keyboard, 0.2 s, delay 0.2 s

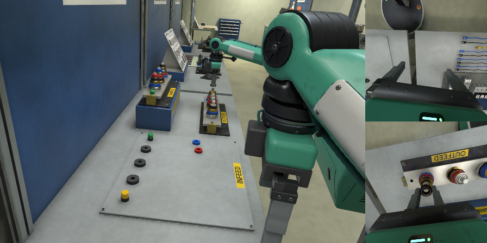R 192 392 1431, 1 100 0, -8 0 -100, 30. L 133 243 293, 0 100 1, -24 1 -97, 110. Camera 537, 3 40 92, 100 -7 0

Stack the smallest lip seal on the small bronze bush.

R> d1 f4 x30
